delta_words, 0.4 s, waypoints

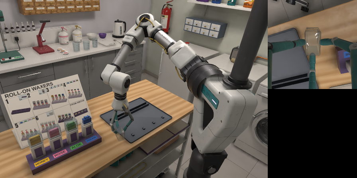R -36 707 798, 0 100 0, -100 0 9, 34, tips 0 -24 198, 21 13 199, -19 11 198. Base. Camera 811, 3 49 87, 100 -6 0

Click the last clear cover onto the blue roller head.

R left 22 up 61 away 7 cw 14 close 15t500516495i478485491m522488492 B500500500
